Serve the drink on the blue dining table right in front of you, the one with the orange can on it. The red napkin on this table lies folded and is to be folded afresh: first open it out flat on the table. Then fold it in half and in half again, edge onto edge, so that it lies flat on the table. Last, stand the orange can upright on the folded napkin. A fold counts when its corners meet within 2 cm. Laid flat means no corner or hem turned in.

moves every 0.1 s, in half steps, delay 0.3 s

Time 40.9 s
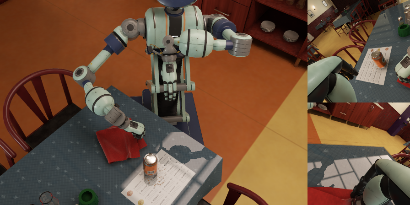C550 R481837472500600500600500496000t515538626i523548625m508549627r490543556e412794539 L517773496500600501489499599096t515512623i521394624m504394625r487393622e596726527

Rt501499498i501510501m499509498r500497506
Rt501489499i501516501m499518500r500498506
Rt501486500i501518501m499517500r500498507
Ri500514499r500499506
Rt500496500i499506499m500503499
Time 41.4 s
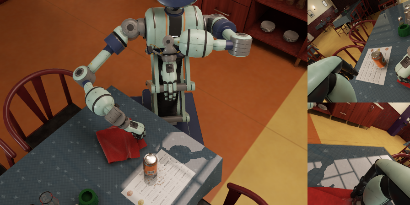C550 R481837472500600500600500496005t515536624i524555626m507558625r490541561e412794539 L517773496500600501489499599096t515512623i521394624m504394625r487393622e596726527

hold
hold
hold
R499496502
R499476497500506500500
